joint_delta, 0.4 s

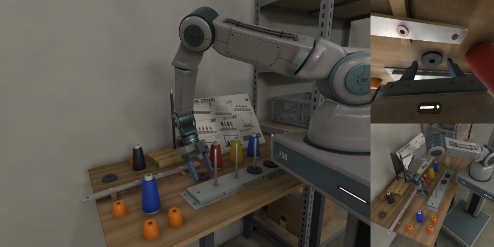R joints 26 63 -29 101 38 54 -22, 342 -295 19, -24 36 -90, -83 -55 0, 76. Torso joints 613. Base. Camera 534 410 392, -18 -96 -23, -98 20 -5

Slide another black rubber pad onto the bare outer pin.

R500500500500500500500470 B500500500
